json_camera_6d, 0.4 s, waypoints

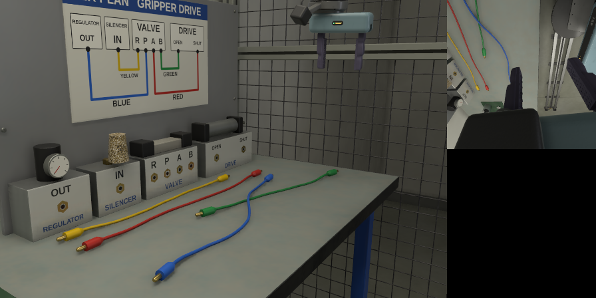R 190 -163 767, 2 95 31, 88 13 -47, 55. Base. Camera 324, 0 -98 -21
{"arm": {"position": [0.190, -0.163, 0.767], "rotation": [0.483, -0.280, 0.829, 0.875, 0.133, -0.465], "gripper": 0.055}, "base": [0.000, 0.000, 0.000]}

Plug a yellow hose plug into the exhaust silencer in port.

{"arm": {"position": [0.103, -0.118, 0.756], "rotation": [0.048, -0.373, 0.927, 0.999, 0.021, -0.043], "gripper": 0.055}, "base": [0.000, 0.000, 0.000]}
